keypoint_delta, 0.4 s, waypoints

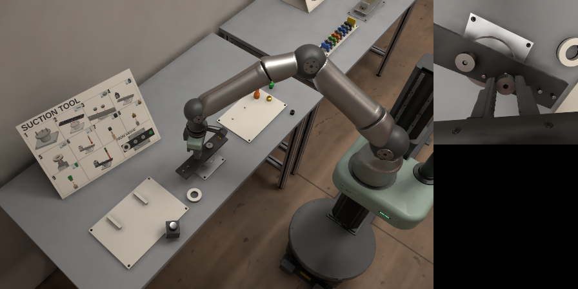R -51 1150 805, 0 100 0, -19 1 -98, 24. Base. Camera 1249, 1 81 59, 100 -1 0

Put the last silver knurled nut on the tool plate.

R500514500499499490502499509 B500500500
